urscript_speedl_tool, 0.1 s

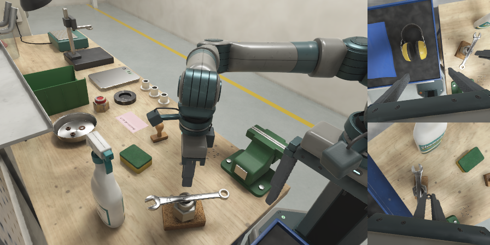R 47 475 390, 0 100 0, -2 0 100, 15. L 232 345 199, 0 100 0, -64 0 76, 128. Camera 597, 5 61 79, 100 -8 0

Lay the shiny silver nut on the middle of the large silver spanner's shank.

speedl(in_tool([-0.006, -0.070, 0.030, 0.02, 0.00, 0.04]), a=5) # right
rq_move(255) # right
speedl(in_tool([0.000, 0.000, 0.000, 0.00, 0.00, 0.00]), a=5) # left
rq_move(0) # left
